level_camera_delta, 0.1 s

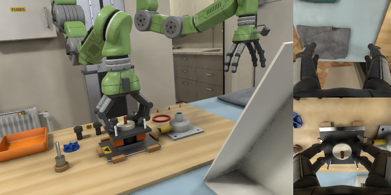R -74 212 537, 0 100 0, 91 0 41, 52, tips 18 -34 134, 18 34 133, -18 34 133, -18 -34 133. L 366 127 836, 0 100 0, -91 0 -41, 126, tips 18 74 147, 18 -74 147, -18 -74 147, -18 74 147. Base. Camera 280, -2 25 97, 100 9 0

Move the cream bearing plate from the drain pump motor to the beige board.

R500502501500500500493t500505497i500495497m500495497r500505497 L500500500500500500500
